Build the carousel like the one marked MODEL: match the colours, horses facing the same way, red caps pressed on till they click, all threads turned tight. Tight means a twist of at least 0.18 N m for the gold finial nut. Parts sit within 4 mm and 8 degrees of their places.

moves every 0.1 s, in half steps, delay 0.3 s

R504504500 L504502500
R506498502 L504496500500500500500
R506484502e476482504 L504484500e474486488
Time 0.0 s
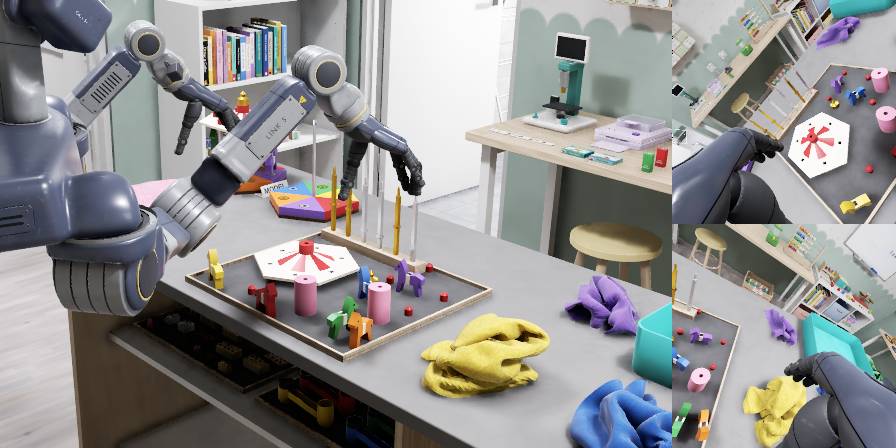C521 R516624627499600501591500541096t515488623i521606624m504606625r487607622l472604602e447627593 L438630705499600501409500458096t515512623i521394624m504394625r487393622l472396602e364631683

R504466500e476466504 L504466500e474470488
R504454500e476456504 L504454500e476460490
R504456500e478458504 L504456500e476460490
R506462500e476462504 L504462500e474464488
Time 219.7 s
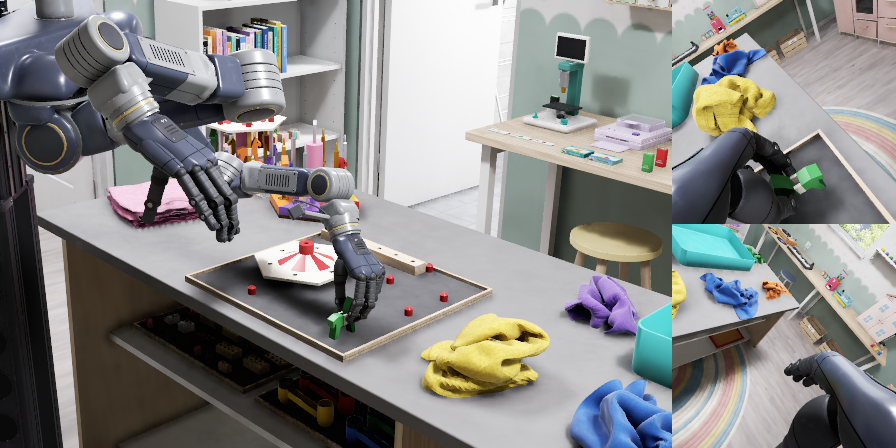C521 R453605536502600500593498463096t515488623i521606624m504606625r487607622l472604602e473579601 L506690649487598489434500575013t515468625i524439625m507440626r490460566l478461559e446656727

L506510500t502481494i499507498m500509497l501500497
Li499508498r500500497
Lt501483495r500500497l501500498
Lt501483494l500500498
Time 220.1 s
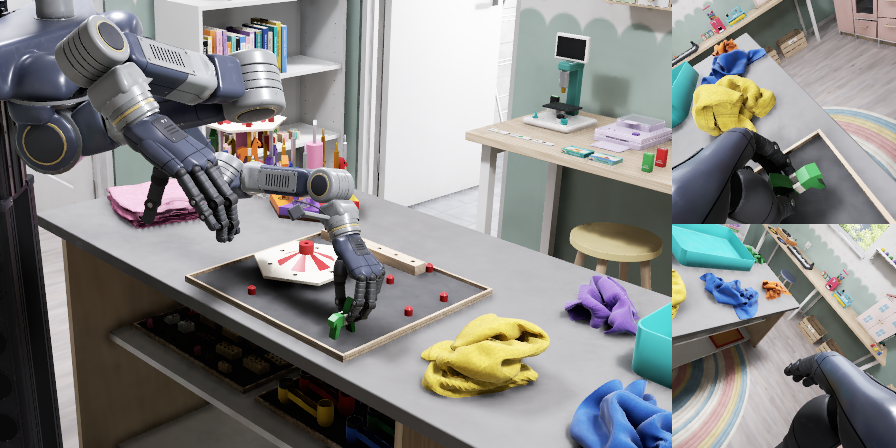C521 R453605536502600500593498463096t515488623i521606624m504606625r487607622l472604602e473579601 L506690649487598488434500575011t515466624i524439625m506440625r490460564l479460558e446656727

Lr500500497l500500498
L504500502
L504478502r500499497l500499498
L504452504
L502428508500498500500e508486522
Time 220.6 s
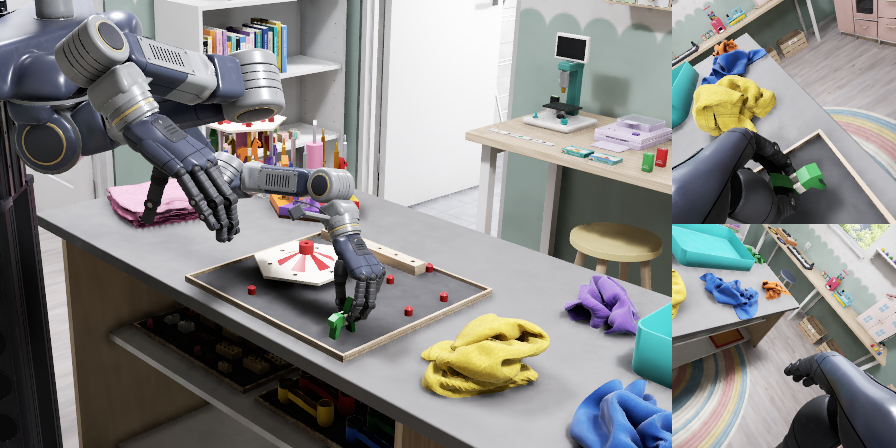C521 R453605536502600500593498463096t515488623i521606624m504606625r487607622l472604602e473579601 L506690649487598488434500575011t515466624i524440625m507440625r490460561l479460555e446656727

L502420526500492500500m499509496r500499498l500499498
L497436560500482502500
L495456588500472502500
L495470600500468500500r500498499
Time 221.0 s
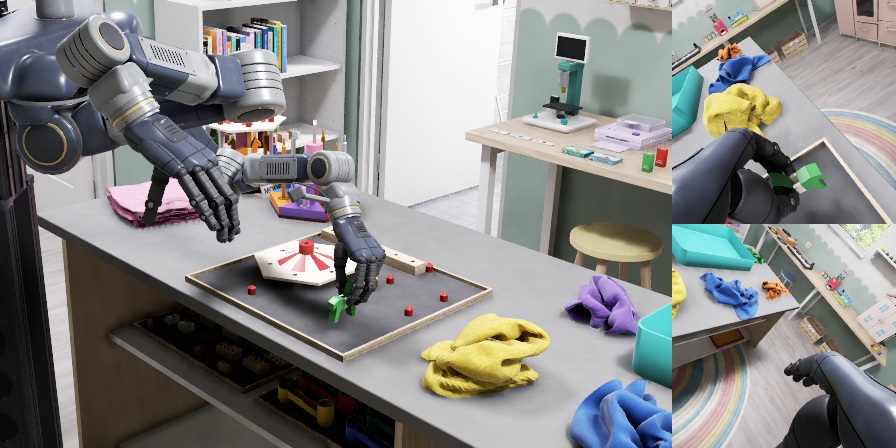C521 R453605536502600500593498463096t515488623i521606624m504606625r487607622l472604602e473579601 L506679650487598488434500575011t515466624i524439625m507440626r490459558l478459553e449653729

L497474604500466500500
L495476604500466502500e440520535
L495478602500468502500e442516531
L495478602500468502500e444516523
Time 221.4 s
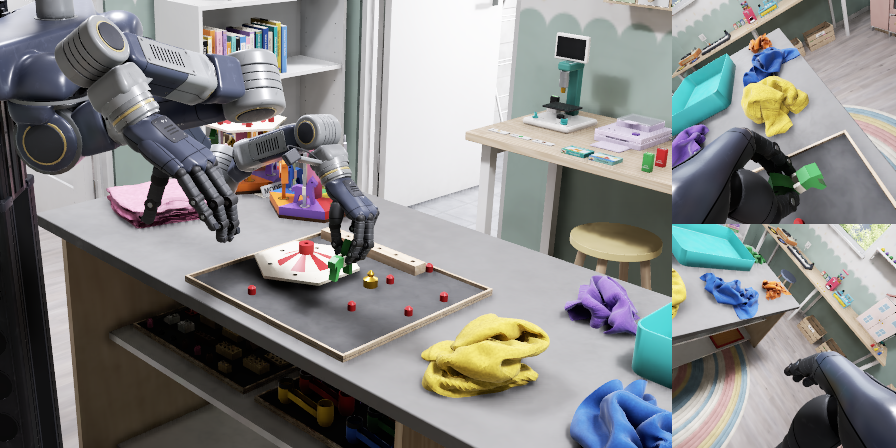C521 R453605536502600500593498463096t515488623i521606624m504606625r487607622l472604602e473579601 L505667667490598486421501561011t515466624i524439625m506440626r490458556l478459551e443655736

L495478602500466502500e446514519
L495476604500466500500e452510519
L495476604500468500500e456508520
L495476602500468502500e460504518
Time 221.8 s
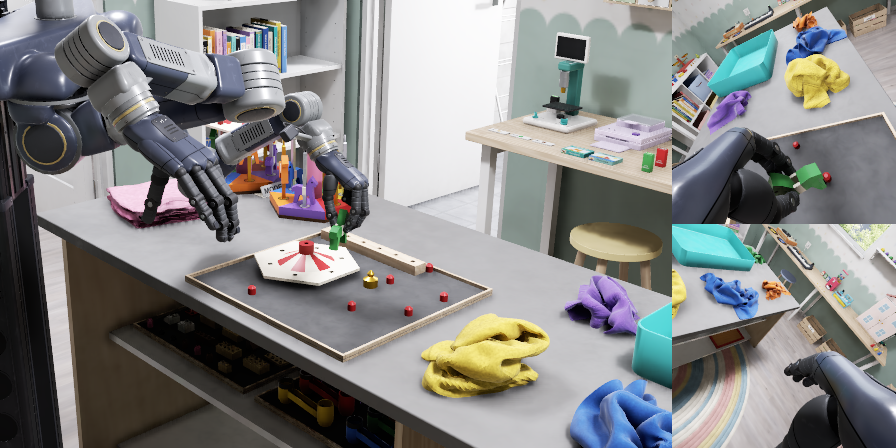C521 R453605537502600500593498463096t515488623i521606624m504606625r487607622l472604602e473579601 L503661690494598483408501538011t515466624i524439625m506440626r490457556l478459551e433658742

L495476602500466502500e464500520
L495476602500466500500e466498520
L495476602500468500500e468496522
L495476602500468500500e472492524
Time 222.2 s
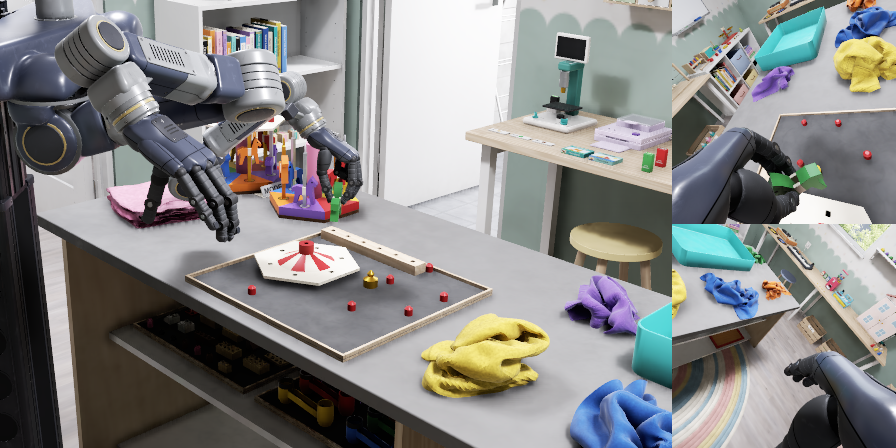C521 R453605537502600500593498463096t515488623i521606624m504606625r487607622l472604602e473579601 L500655714498598481401501513011t515466624i524439625m506440626r490457556l478459551e426658746

L495476602500466500500e474490524
L495476602500466500500e476488524
L495474602500466500500e478484526
L495476602500466500500e478482528
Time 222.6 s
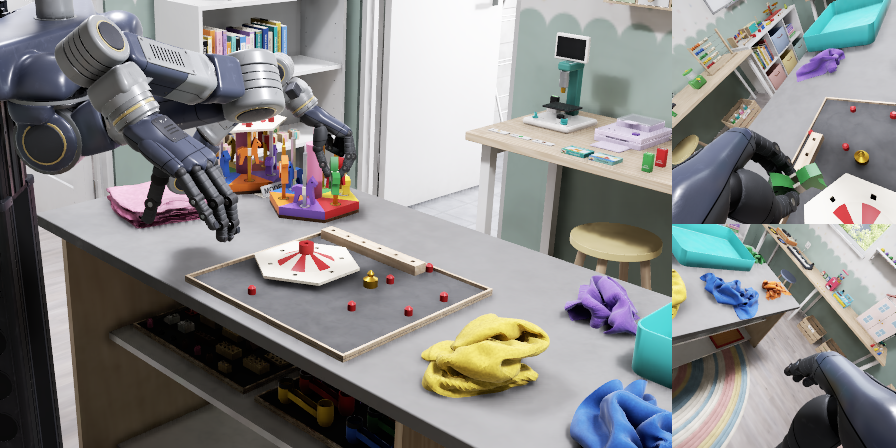C521 R453605537502600500593498463096t515488623i521606624m504606625r487607622l472604602e473579601 L498649737504598481401501487011t515466624i524439625m506440626r490457556l478459551e422656751

L495476602500468500500t500484495i498508497
L495474602500468500500
L495474602500466500500
L495476602500466500500
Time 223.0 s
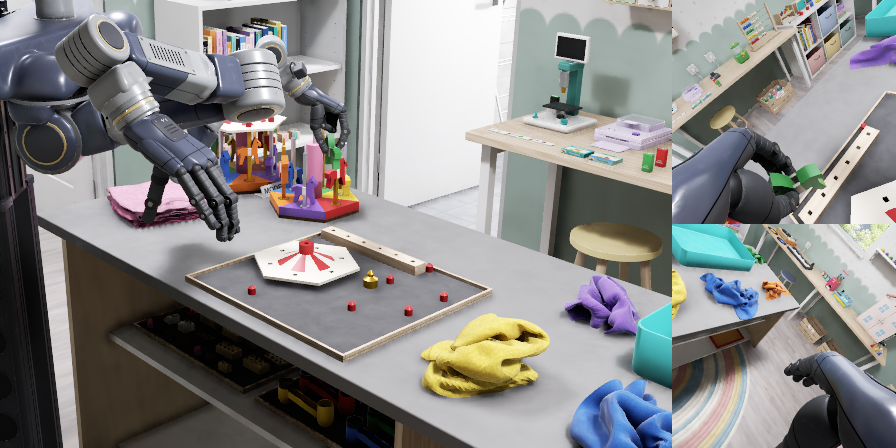C521 R453605537502600500593498463096t515488623i521606624m504606625r487607622l472604602e473579601 L496643760509598482408501461011t515466624i524439625m506440626r490457556l478459551e420652757

L495478602502466500500e478472530
L495480602502466500500
L493484604500466500500
L493490604500466498500
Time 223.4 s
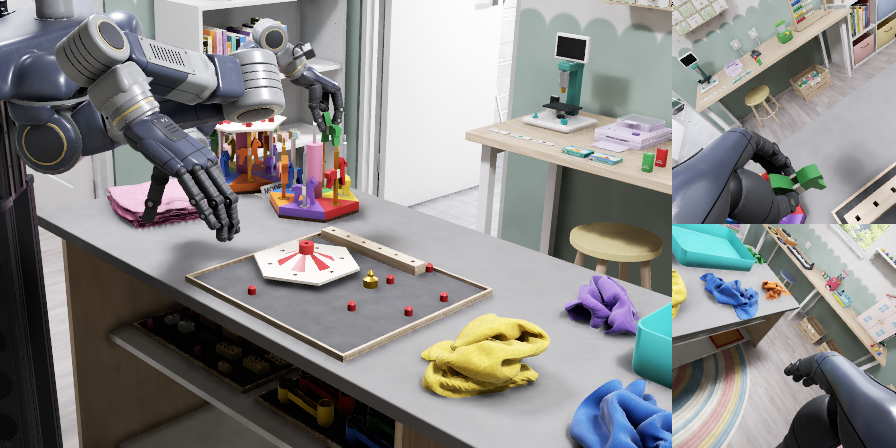C521 R453605537502600500593498463096t515488623i521606624m504606625r487607622l472604602e473579601 L494637783513598485421501439011t515466624i523440625m506440625r490457556l478459551e421646763

L495496604502466498500
L495500604502464500500e482474522
L497504602502464500500e484470522
L497506598502468498500e488472520
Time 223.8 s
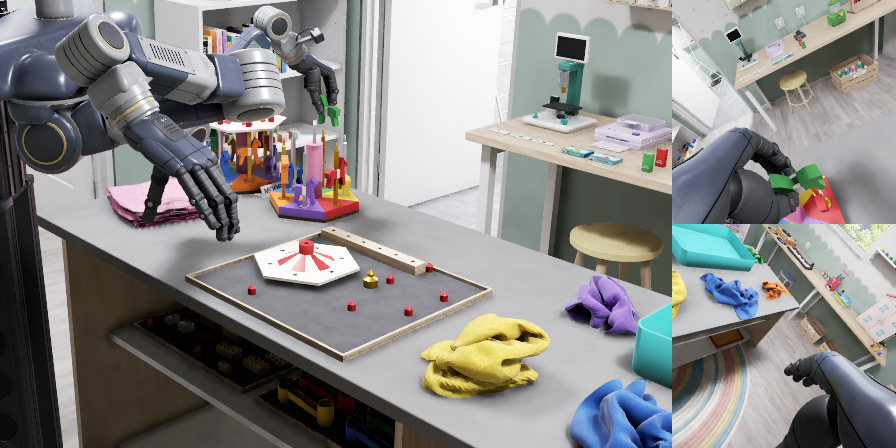C521 R453605537502600500593498463096t515488623i521606624m504606625r487607622l472604602e473579601 L492633806516598488439501420011t514466624i523440625m506440625r490457556l478459551e421638768

L497508586500472498500
L499508566500478500500
L502506544502484500500
L504504520
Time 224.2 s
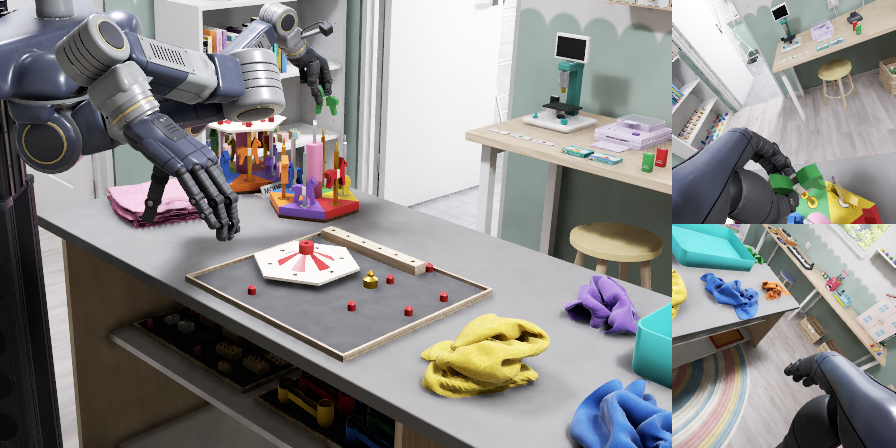C521 R453605537502600500593498463096t515488623i521606624m504606625r487607622l472604602e473579601 L490633829519598493462501407011t514466624i523440625m506440625r490457556l478459551e423631772

L504502504
hold
hold
hold
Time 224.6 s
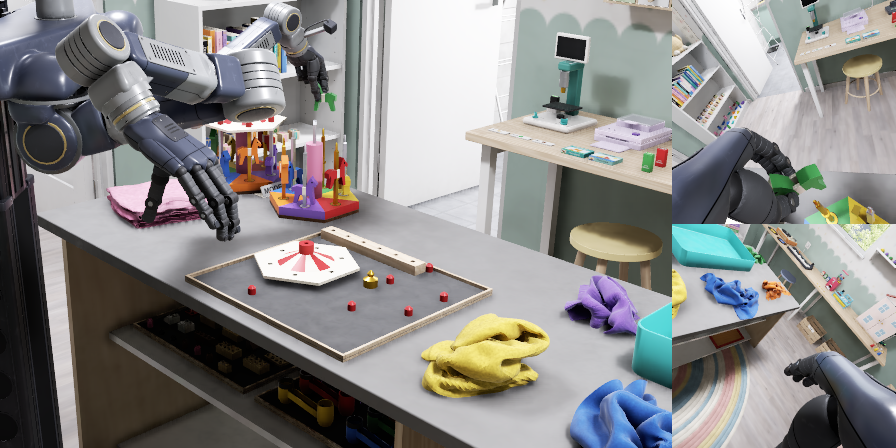C521 R453605537502600500593498463096t515488623i521606624m504606625r487607622l472604602e473579601 L489634840520598496474501403011t514466624i523440625m506440625r490457556l478459551e425626774

hold
L506500500
L506498500
hold
hold
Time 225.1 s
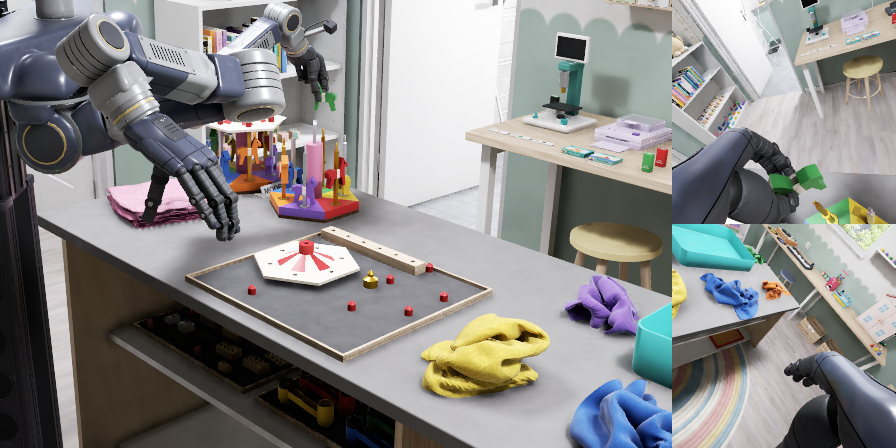C521 R453605537502600500593498463096t515488623i521606624m504606625r487607622l472604602e473579601 L489634840520598496474502403011t514466624i523440625m506440625r490457556l478459551e425626774

L504502498500502504500
L502500496502502508500
L502500498502502508500
hold
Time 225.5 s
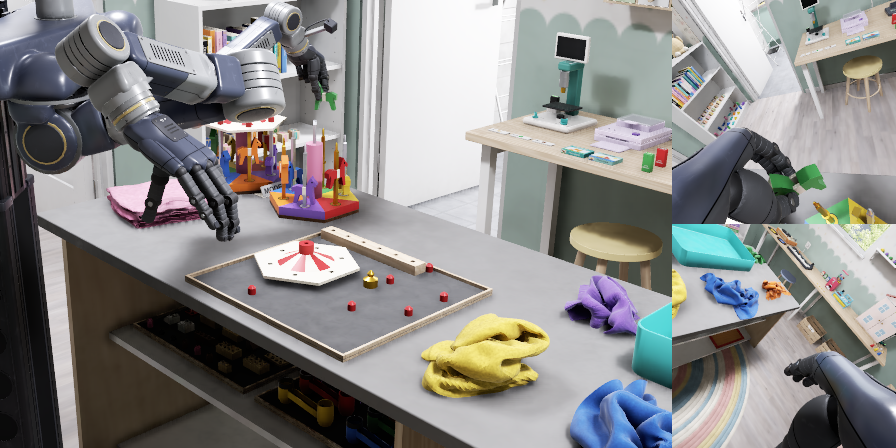C521 R453605537502600500593498463096t515488623i521606624m504606625r487607622l472604602e473579601 L489634840520598496474502404011t514466624i523440625m506440625r490457556l478459551e425626774

hold
L504524500
L504548500
L504556500
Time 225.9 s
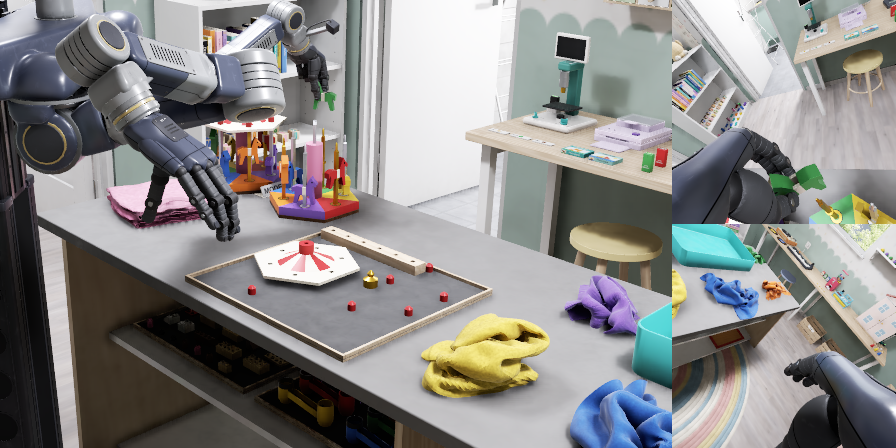C521 R453605537502600500593498463096t515488623i521606624m504606625r487607622l472604602e473579601 L489634840516599497472501404011t514466624i523440625m506440625r490457556l478459551e426625774

L504554500
L504554500
L504554500e464532494
L504548502
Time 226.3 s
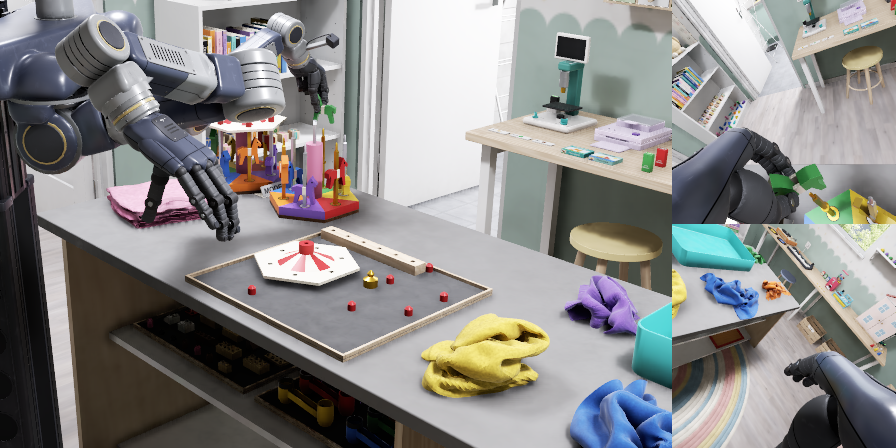C521 R453605537502600500593498463096t515488623i521606624m504606625r487607622l472604602e473579601 L489643839516599497472501404011t514466624i523440625m506440625r490457556l478459551e425630772

L504546502
L504554500
L504564500
L504566500
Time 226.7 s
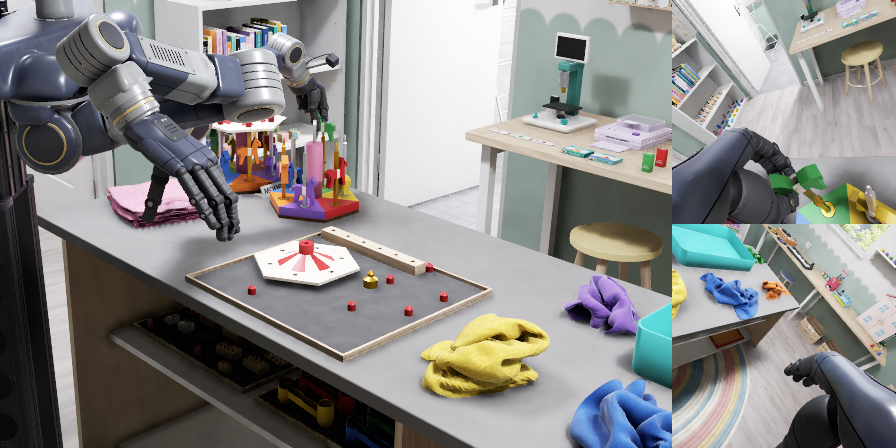C521 R453605537502600500593498463096t515488623i521606624m504606625r487607622l472604602e473579601 L489654840516599497472501404011t514466624i523440625m506440625r490457556l478459551e423635770

L504560500
L504548500
L504534502
L504518502
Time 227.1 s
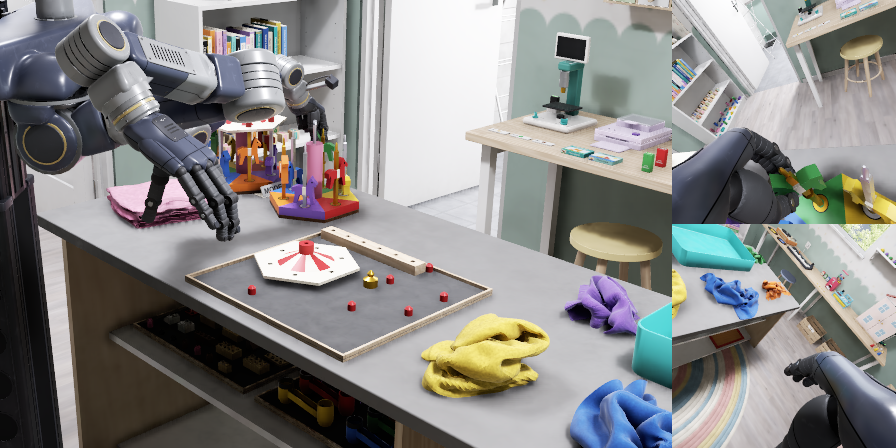C521 R453605537502600500593498463096t515488623i521606624m504606625r487607622l472604602e473579601 L489668839516599497472501404011t514466624i523440625m506440625r490457556l478459551e422640767

hold
hold
Lt501491497i500503499m500505498
L504504500t500499500i500500501m500501500
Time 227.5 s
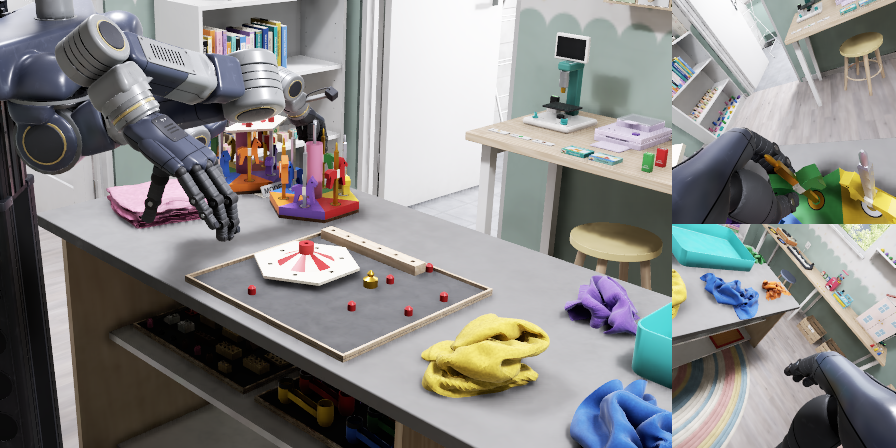C521 R453605537502600500593498463096t515488623i521606624m504606625r487607622l472604602e473579601 L489673840516599497472502404011t514466624i523440625m506440625r490457556l478459551e421643765

Lt500502500i500499500m500498500
Lt500503500i500497500m500497500
Lt500503500m500497500
Li500497500
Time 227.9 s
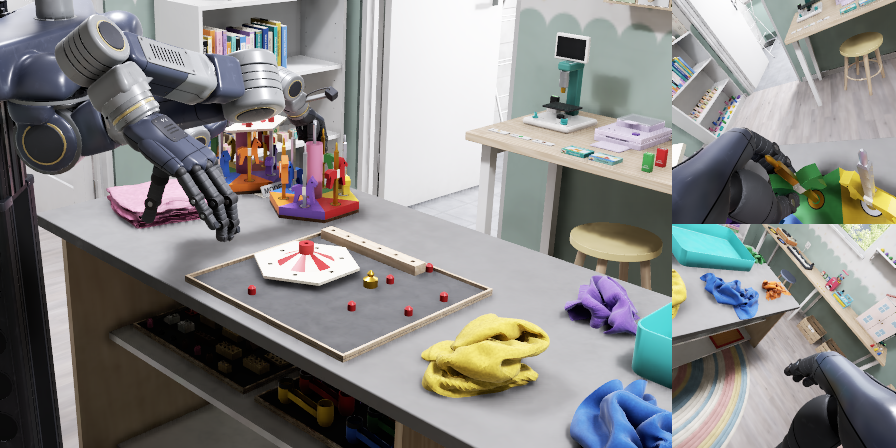C521 R453605537502600500593498463096t515488623i521606624m504606625r487607622l472604602e473579601 L489673840516599497472501404013t515467625i524439626m506440626r490457556l478459551e421643765

Lt500502500i500499500m500498500r500501502l500501502
Lr500502506l501502505e462498510
Lr500501505l500501504e450490519
Lr500501503e448486521
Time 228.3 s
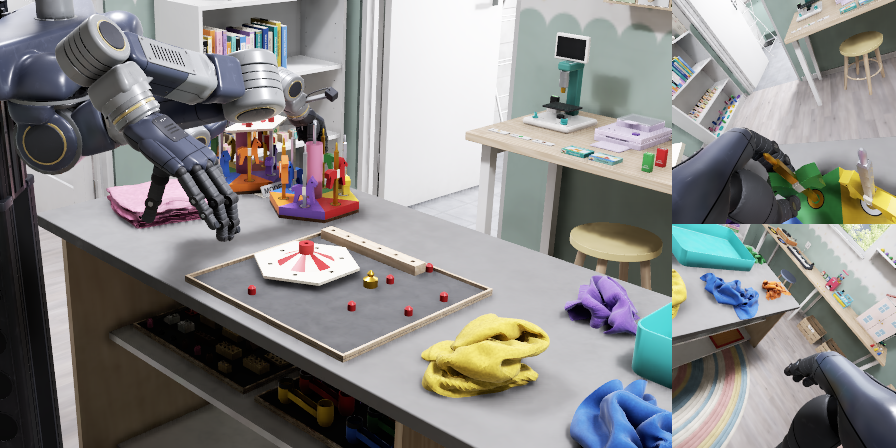C521 R453605537502600500593498463096t515488623i521606624m504606625r487607622l472604602e473579601 L489673840516599497472501404019t514470625i523436625m506437626r490457556l478459551e421643765

Lr500500502l500500502e448484521
L506502500t501500500e448482521
Lr500500502e450480521
Lr500500502l500500502e448476521
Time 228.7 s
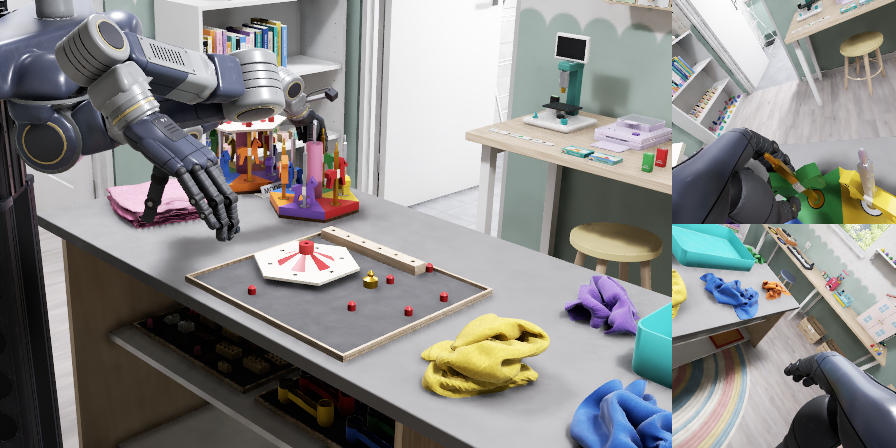C521 R453605537502600500593498463096t515488623i521606624m504606625r487607622l472604602e473579601 L489673840516599497472501404020t514471625i523436625m506435626r490459561l478460555e417639769

Le448472521
Lr500500502e452474517
Ll501500501
hold
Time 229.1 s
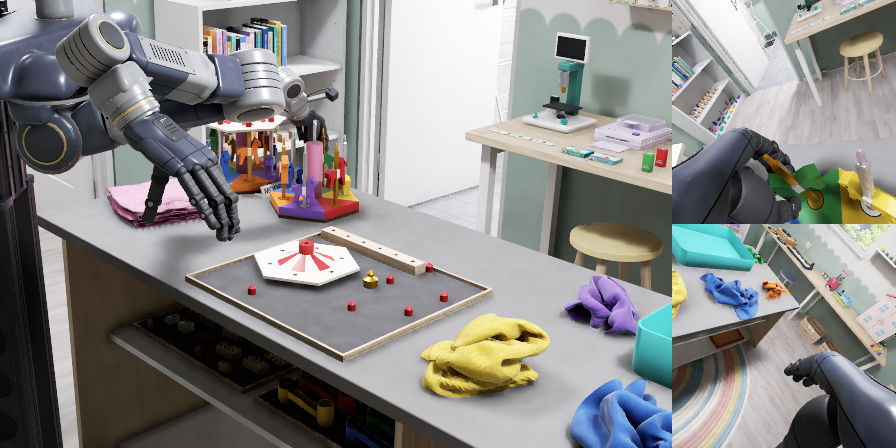C521 R453605537502600500593498463096t515488623i521606624m504606625r487607622l472604602e473579601 L489673840516599497473501404020t515471625i523436625m506435626r490459564l478460558e413633774

Lr500501501
Ll500501501
hold
L502498502t500503500i500496500m500497500
L502476500
L504450498
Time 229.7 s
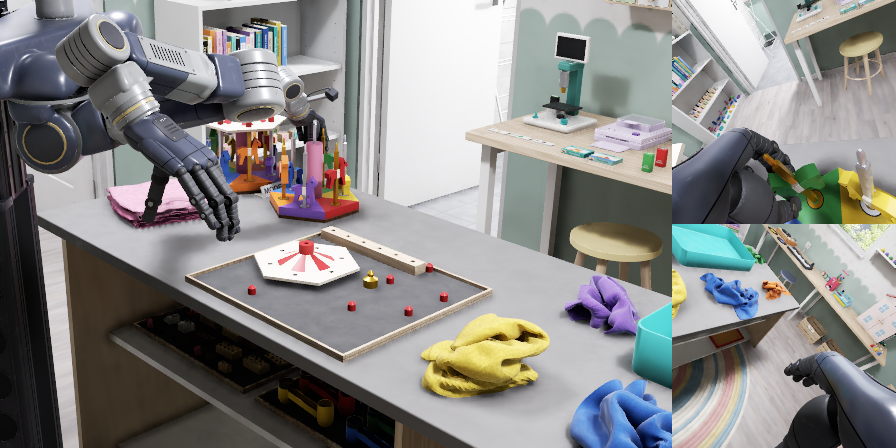C521 R453605537502600500593498463096t515488623i521606624m504606625r487607622l472604602e473579601 L489673840516599497472501404020t515471625i523436625m506435626r490460566l479461559e411629776

L504426496e462470516
L504408494e462458520
L504400484e464458518
L502402468498502502500t500504500i500496500m500496500e462462514
